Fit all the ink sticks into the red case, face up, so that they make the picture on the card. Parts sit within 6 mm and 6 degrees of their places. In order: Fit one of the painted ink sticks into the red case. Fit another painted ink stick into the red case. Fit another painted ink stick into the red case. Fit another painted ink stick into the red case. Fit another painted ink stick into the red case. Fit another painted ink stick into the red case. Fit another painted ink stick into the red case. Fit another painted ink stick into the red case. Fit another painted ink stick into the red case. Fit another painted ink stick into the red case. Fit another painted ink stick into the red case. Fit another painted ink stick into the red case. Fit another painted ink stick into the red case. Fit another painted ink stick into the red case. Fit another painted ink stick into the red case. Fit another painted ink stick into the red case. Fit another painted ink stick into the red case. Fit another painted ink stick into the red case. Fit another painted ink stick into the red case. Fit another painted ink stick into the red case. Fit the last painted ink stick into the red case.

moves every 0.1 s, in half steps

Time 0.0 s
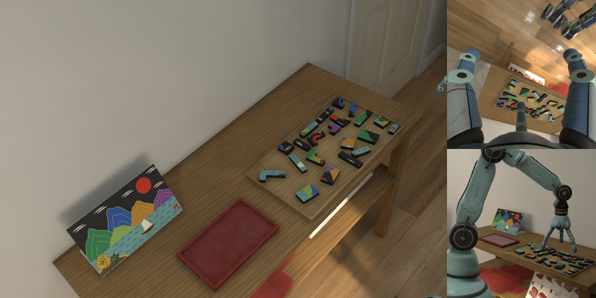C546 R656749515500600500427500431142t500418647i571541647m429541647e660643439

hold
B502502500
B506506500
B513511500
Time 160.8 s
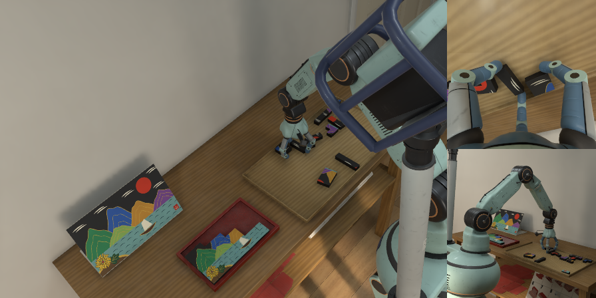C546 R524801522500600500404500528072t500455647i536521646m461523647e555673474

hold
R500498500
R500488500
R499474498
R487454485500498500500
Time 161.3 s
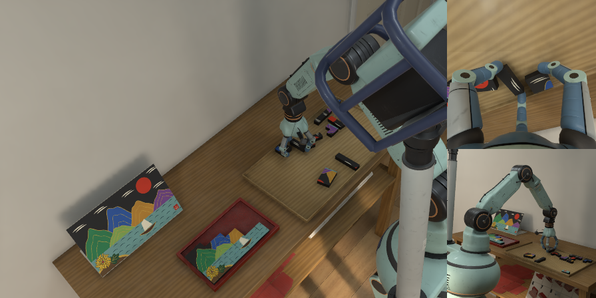C546 R524798522500600500404500528070t500456647i534520645m461523647e556672473

R470442467500492500500
R446456440500480500500
R426480415500466500500
R416494408500456500500
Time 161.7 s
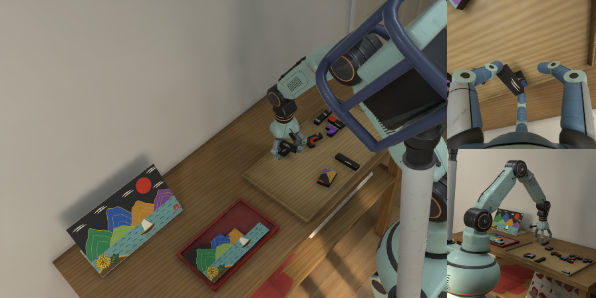C546 R515790513500600500402500517070t500456647i534520645m461523647e554665464

R417500409500452500500
R418502411498450501500
R418500411498450501500
R417498409500450500500
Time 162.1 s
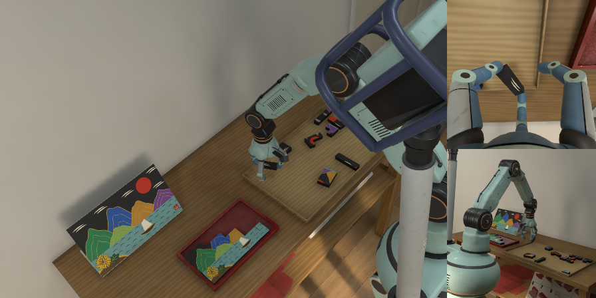C546 R495790490500600500403500476070t500456647i534520645m461523647e545665454

R415500406500452500500
R412502405498452501500
R413502407498450501500
R413498407498450501500
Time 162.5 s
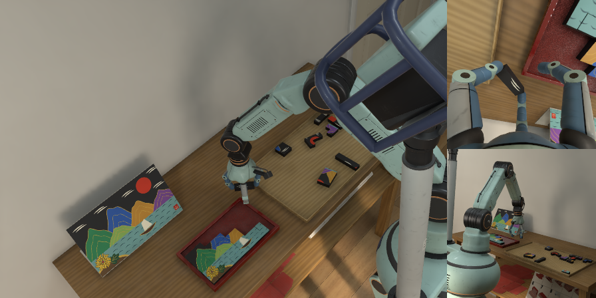C546 R476790469500600501418500442070t500456647i534520645m461523647e536669445

R413496407498452501500
R415498406498452501500
R418500406498452501500
R419502412500452500500
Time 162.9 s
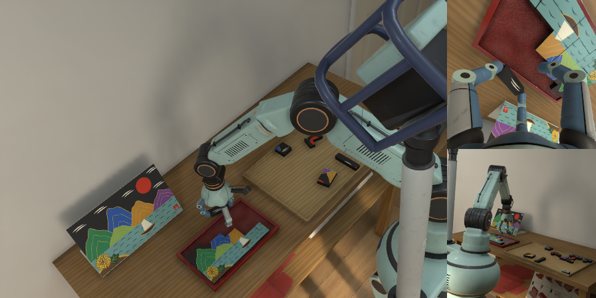C546 R459789451500600500441500419070t500456647i534520645m461523647e526675435

R421504418500456500500
R432504428498468501500
R444506434498478501500
R456512448500488503500
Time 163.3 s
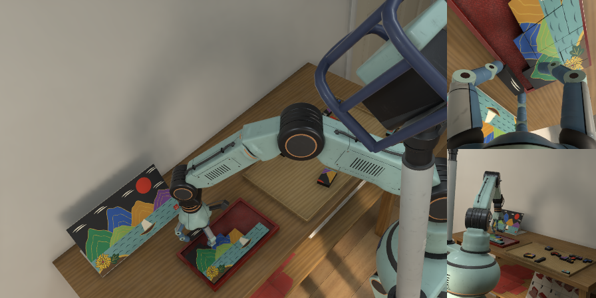C546 R442790432501600500469500405070t500456647i534520645m461523647e518685427

R466516462500494503500
R478516476
R489514488
hold
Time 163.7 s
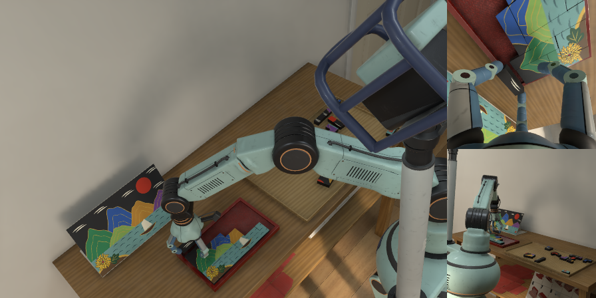C546 R437793426500600500471500404070t500456647i534520645m461523647e514691424

R500502500
hold
hold
R503504500505498507500
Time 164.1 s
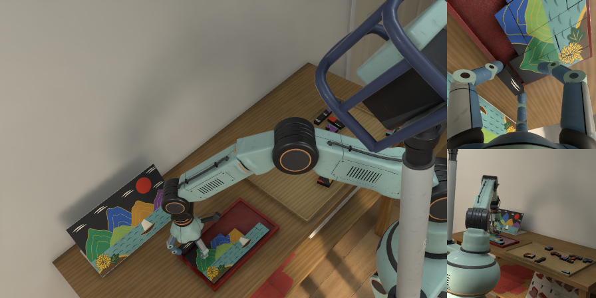C546 R437794426500600500471500404070t500456647i534520645m461523647e514691424

R508508501508494514500
R506506501
R503506500502498503500
R500504500
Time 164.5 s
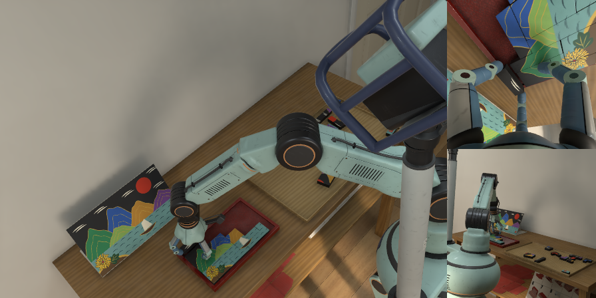C546 R438795426493600503474501403070t500456647i534520645m461523647e516687423

R503500498
R505498497
R502500496
R500500497
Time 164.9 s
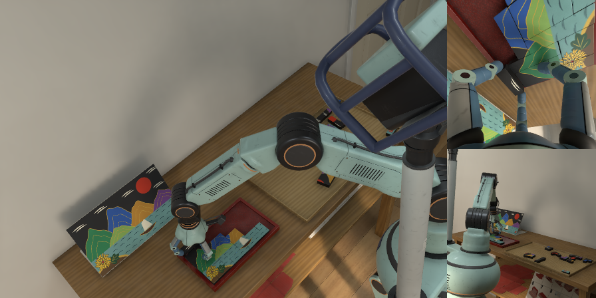C546 R438795425493600503474501403070t500456647i534520645m461523647e516687423

R502500499
hold
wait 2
R501500502
hold
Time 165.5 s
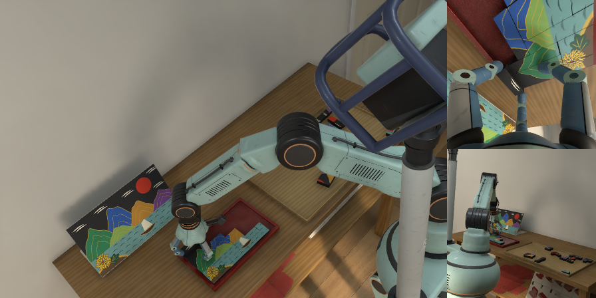C546 R439795425493600503474501403070t500456647i534520645m461523647e517686423

hold
R498500501
hold
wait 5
R501500502
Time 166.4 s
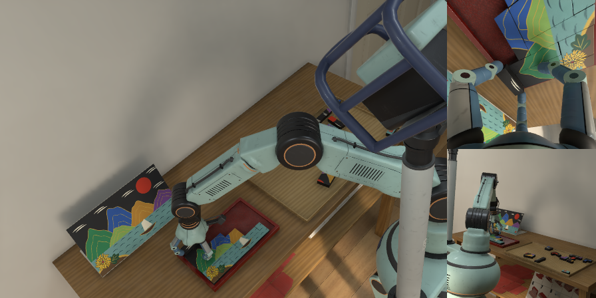C546 R439795426493600503474501403070t500456647i534520645m461523647e517687423

hold
R498498501
hold
R500500500
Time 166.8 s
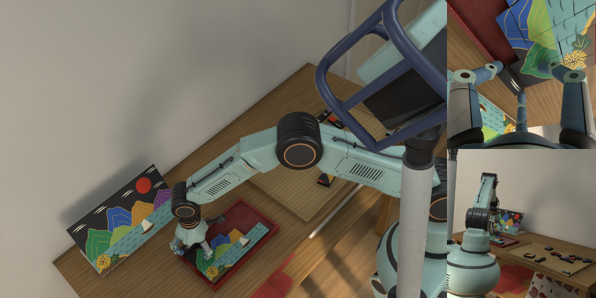C546 R438795426493600503474501403070t500456647i534520645m461523647e517687423

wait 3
R502500499
hold
R499500498
R499500498
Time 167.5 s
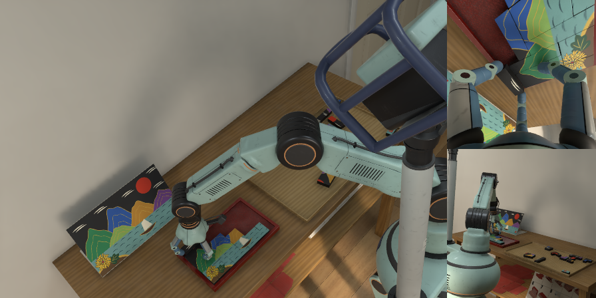C546 R439795426493600503474501403070t500456647i534520645m461523647e517686423

hold
hold
Rt500504500m503495500
Rt500501500m501498500
Rt500499500i501501500m499501500
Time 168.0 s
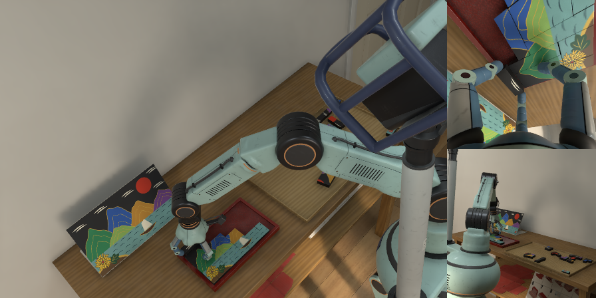C546 R439795426493600503474501403070t500456647i534520645m461524647e517686423

Rt500497500i503502500m497502500
Rt500495500i505503500m496502500
Rt500493500i509505501m494503500
Rt500495500m497501500
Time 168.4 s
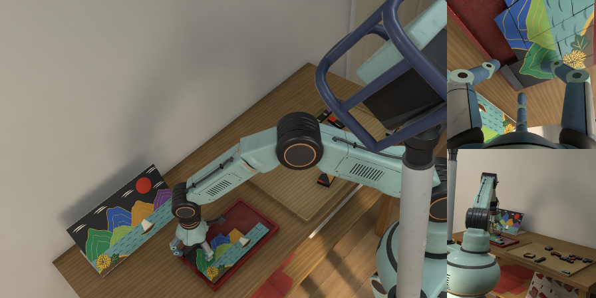C546 R439795426493600503474501403082t500450647i540523646m456526647e517686423

R501500502t500498500
R501498502
R500494500m500499500
R499490498
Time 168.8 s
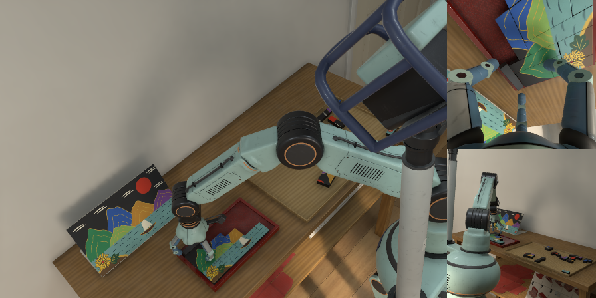C546 R439795426493600503474501403086t500449647i543525646m456526647e517686423

R499492498
R500494500
hold
hold
hold
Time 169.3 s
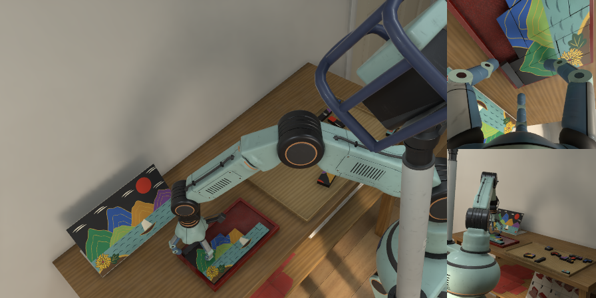C546 R439793426493600503474501403086t500449647i543525646m455526647e517685423

R495498506502492499500t500499500i502501500m499501500
R486494512500482497500
R483494514499464496500
R483494514501448494500
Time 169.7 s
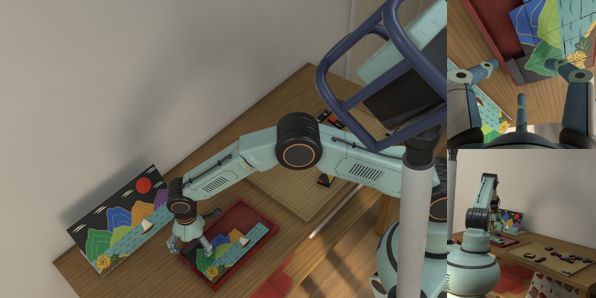C546 R437793427494600503484502401088t500448647i545526646m455526647e516688424

R484494516501438494500
R484496516499436496500
R484498516499438496500
R486502515499438496500
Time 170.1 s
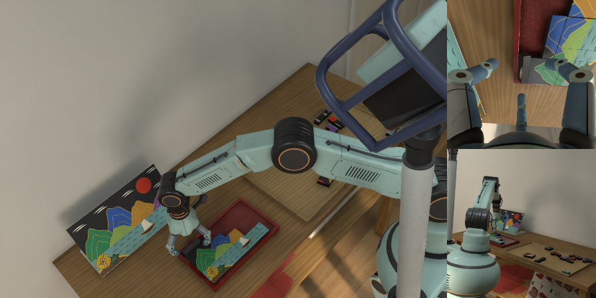C546 R433791431498600501535502407088t500448647i545526646m455526647e514693426

R484504516500438497500
R484504516499444498500
R486504512499464498500
R490504510
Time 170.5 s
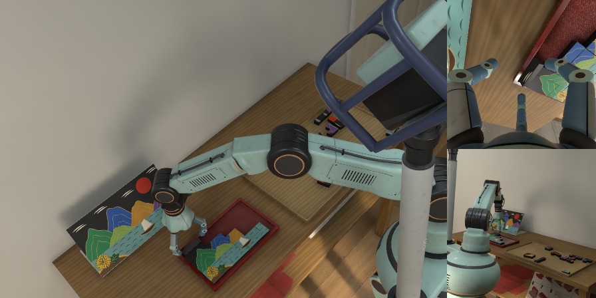C546 R430792434500600500567500426088t500448647i545526646m455526647e511699427

R495502506500498500500
hold
hold
hold
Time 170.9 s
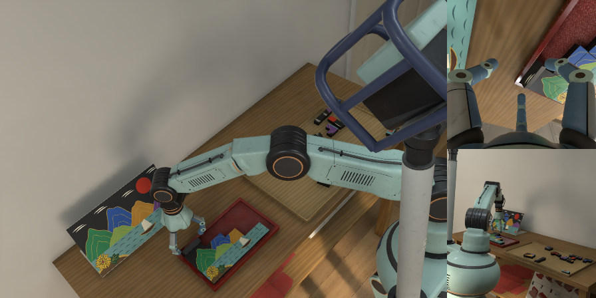C546 R429793435500600500569500428088t500448647i545526646m455526647e511701427

R502512499
R502524499
R500526500
R499520498
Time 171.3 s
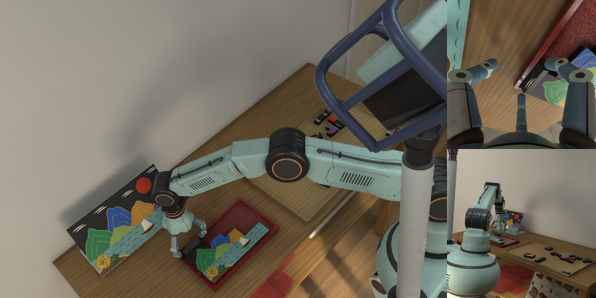C546 R429797435500600500569500428088t500448647i545526646m455526647e510702427

R500514500
R502506499
R500502500
hold
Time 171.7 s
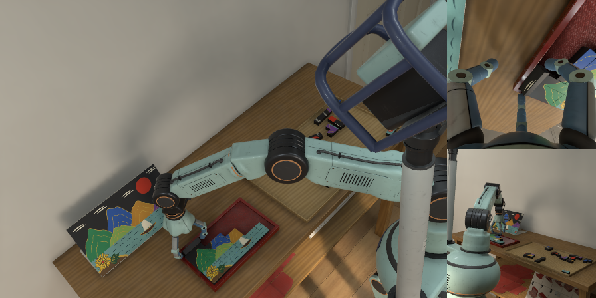C546 R429798435500600500569500428088t500448647i545526646m455526647e510703427

R500500500
hold
Rt500506500i495497500m505497500
Rt500512500i489494500m510494500
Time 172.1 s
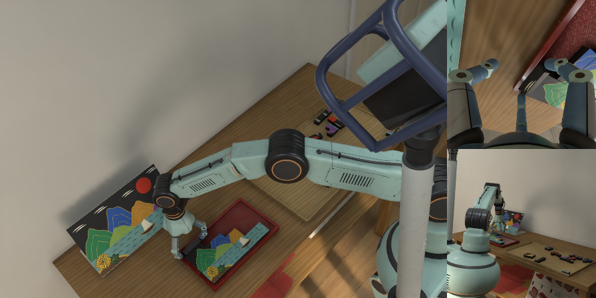C546 R429798435500600500569500428084t500451647i543525646m456525647e510703427

Rt500512500m510494500
Rt500502500i498499500m502499500
Rt500500499i497498499m504498499
hold
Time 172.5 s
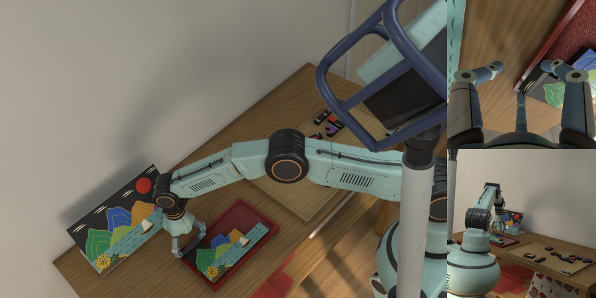C546 R429798435500600500569500428073t500457646i539522646m460522647e510703427

Rt500504499i493497499m507497499
hold
Ri494498500
Rt500501500
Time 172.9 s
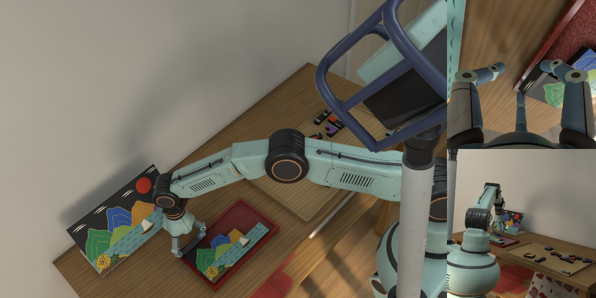C546 R429798435500600500569500428069t500461646i539521646m461521647e510703427

R497498502504500502500
R495494503507500507500
R498492501514500512500
R503490498520500518500
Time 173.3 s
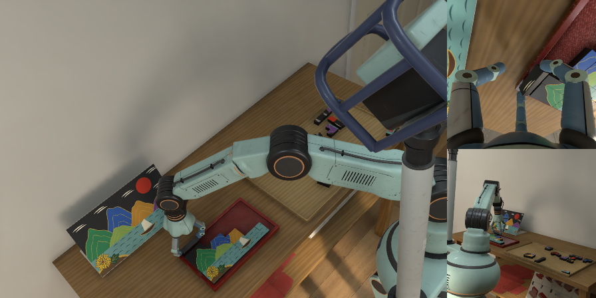C546 R429797435493599507569510428069t500461646i539521647m461521647e511699426

R505490494525500522500
R504492492527500525500
R505494494527500525500
R507496493527500525500
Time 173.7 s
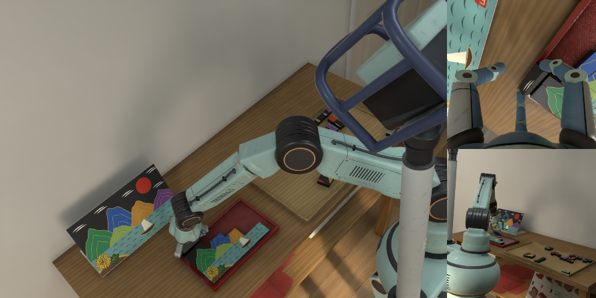C546 R429795435475593527564536433069t500461646i539520647m461521647e516688421

R506498491526500523500
R503498490523500523500
R503498493521500520500
R502498496516500516500
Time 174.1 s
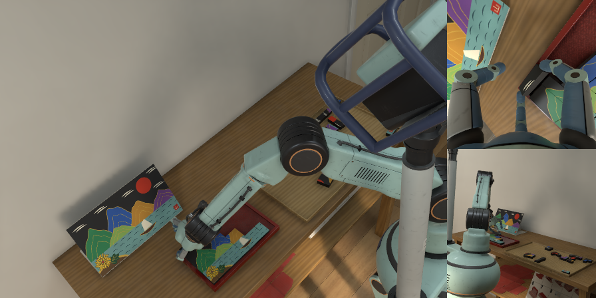C546 R430794433461583541557556440069t500461646i539520647m461521647e518684416

R501500494510500510500
R500500497506500505500
R500502500
R498502501501500502500
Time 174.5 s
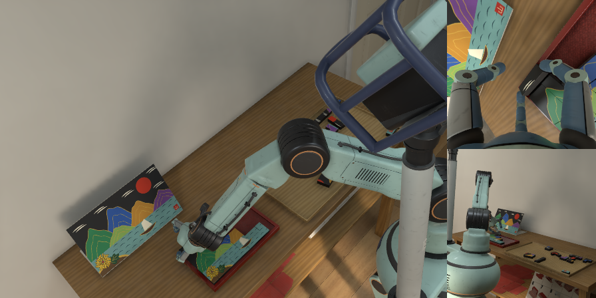C546 R430795433458580544555560442069t500461646i539520647m461521647e518683415

hold
hold
hold
hold
R502502499507500507500
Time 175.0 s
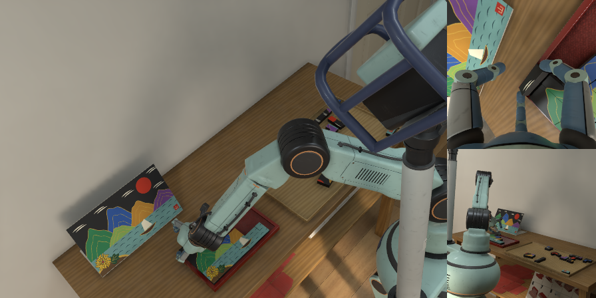C546 R430794433457579544554561443069t500461646i539520647m461521647e518684415

R505502497515500514500
R505502494516500513500
R502500496514500512500
R500500497510500510500
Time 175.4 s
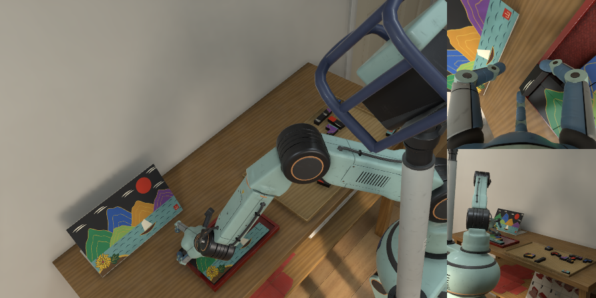C546 R431794432450569552548572450069t500461646i539520647m461521647e517684412

R500502497506500505500
hold
hold
hold
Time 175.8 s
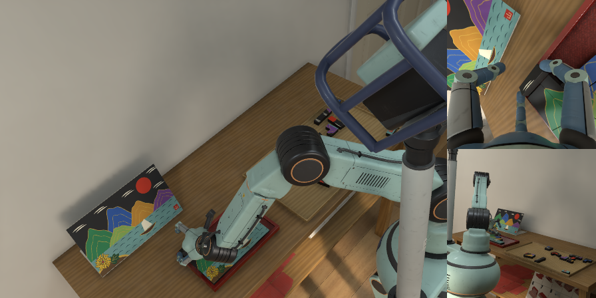C546 R431794432449568553547574451069t500461646i539520647m461521647e517685411

Rt500499500i495499499m505499499
Rt500495501i499501500m501501500
Rt500491501i503504500m497503500
Rt500490500i504504500m496504500
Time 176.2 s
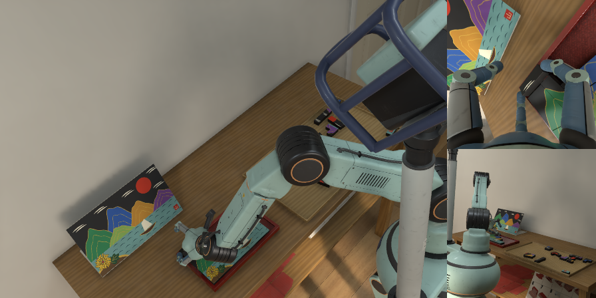C546 R431794432449568553547574451076t500455647i540523647m460522647e517685411

Rt500493500i504504500m496504500
Rt500497500
Ri501501500
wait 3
R500500500m498502500
hold
hold
R500496503495500496500
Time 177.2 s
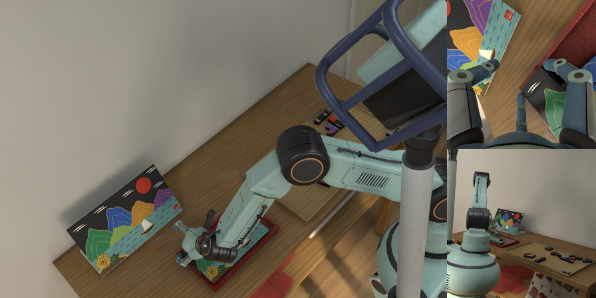C546 R431794432449568553547574451084t500450647i543525647m457524646e517685411

R498492504489500491500m499502500
R496490505483500483500m500501500
R495488506477500477500m501500500
R493488507473500475500m501499500
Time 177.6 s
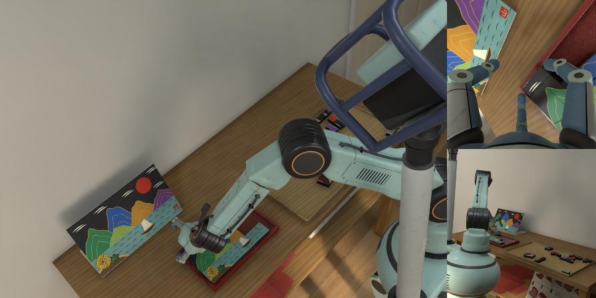C546 R430793433458579545555561443085t500450647i543525647m456526646e518682414

R493490507472500473500
R493492507471500472500
R493496505471500472500
R495500503469500473500
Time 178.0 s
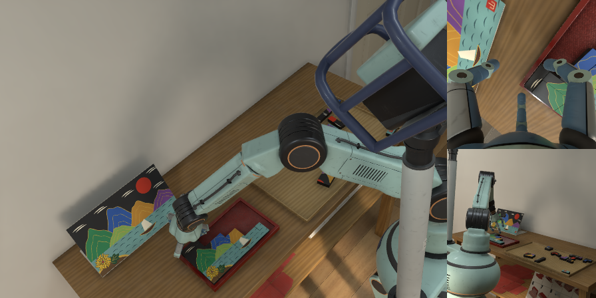C546 R429791434476593527564536432084t500450647i543525647m457525646e517685420

R495502503469500473500
R495504503472500473500
R495504503474500477500
R497504502480498482500
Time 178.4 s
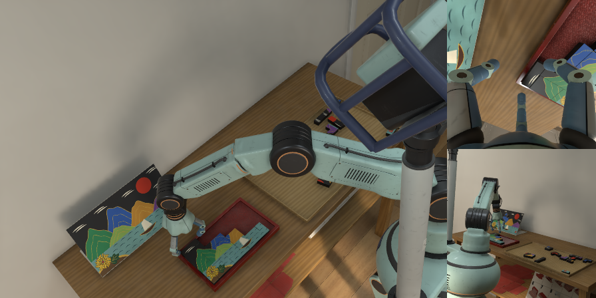C546 R429792434495600506568508428084t500450647i543525647m457525646e512696425

R500504503488498489500
R501502502494500495500
hold
hold
